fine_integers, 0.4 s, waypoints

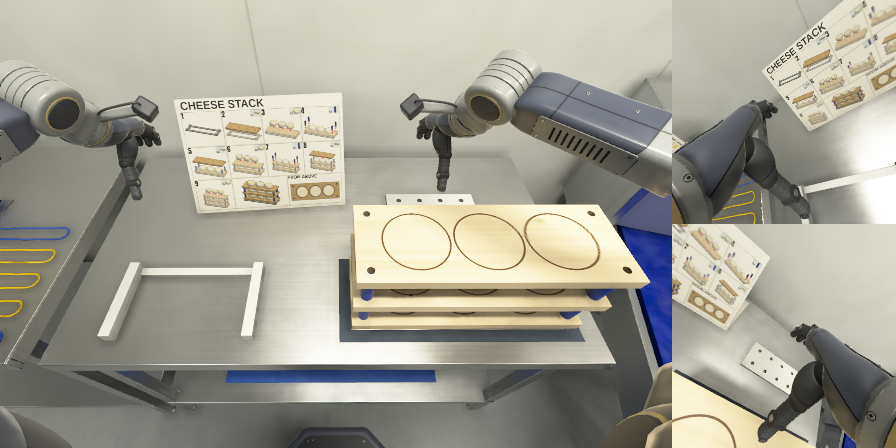R 597 -184 284, -3 0 -100, 100 5 -3, 96, tips 15 -31 112, 21 124 112, 4 125 114, -12 125 110, -29 120 89. L 575 358 285, -3 0 -100, -99 -16 3, 96, tips 15 31 112, 21 -124 112, 4 -124 113, -13 -124 110, -29 -121 88. Base. Head 0 52. Camera 110 1 706, 62 0 -78, 0 -100 0
59715,-18409,28404,-21490,-22570,292,9600,1514,-3083,11249,2084,12399,11197,432,12454,11389,-1233,12489,10969,-2921,12040,8855,57456,35829,28470,23783,-20271,-307,9600,1516,3080,11169,2140,-12401,11236,371,-12421,11328,-1282,-12444,11009,-2928,-12084,8848,0,0,0,-11,8996

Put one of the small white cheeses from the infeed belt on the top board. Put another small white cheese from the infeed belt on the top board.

59968,-17974,28436,-21299,-22902,221,9600,1504,-3105,11233,2155,12377,11274,437,12433,11408,-1226,12452,11016,-2876,12048,8842,57415,35763,28470,23749,-20324,-186,9577,1531,3079,11168,2152,-12360,11147,375,-12423,11322,-1278,-12412,11029,-2913,-12087,8850,1,4,2,16,9000
